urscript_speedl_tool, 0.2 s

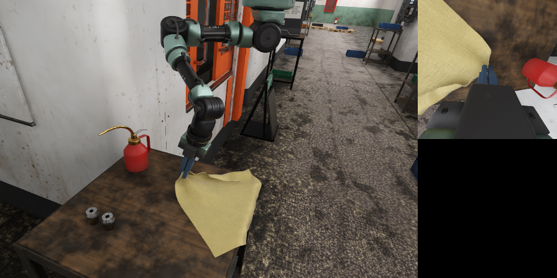R -53 481 600, -27 96 11, -89 -29 34, 2. Camera 1412, 3 51 86, 100 -5 0

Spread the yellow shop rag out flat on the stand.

speedl(in_tool([0.000, 0.000, 0.000, 0.00, 0.00, 0.00]), a=5)
rq_move(244)
